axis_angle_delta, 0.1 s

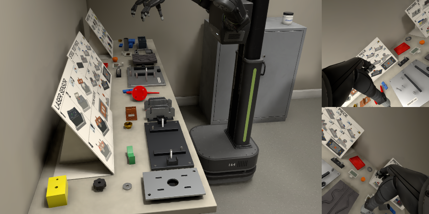R 553 -139 296, 0 2 -100, 100 0 0, 79, tips 13 -6 105, 18 86 105, 3 87 105, -10 87 102, -24 86 87. L 517 214 343, 0 -1 -100, -100 0 0, 81, tips 13 7 104, 18 -87 105, 3 -88 105, -10 -87 102, -24 -87 86. Base. Camera 672 1729 644, -11 -88 -47, -99 13 0

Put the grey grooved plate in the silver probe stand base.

right position: -0.1 -1.5 -2.8; rotation: 1.00 0.10 0.01 1.6; gripper: 7.7; thumb: 0.0 0.2 0.0; index: 0.0 -0.1 0.0; middle: 0.0 -0.2 0.0; ring: 0.0 -0.2 0.0
left position: 0.4 -3.8 -3.5; rotation: -0.99 -0.14 -0.02 1.1; gripper: 6.8; thumb: 0.0 -0.7 0.1; index: 0.0 0.4 0.1; middle: 0.0 0.3 0.1; ring: 0.0 0.2 0.0; little: 0.0 0.1 0.1
base: 0.0 0.0 0.0
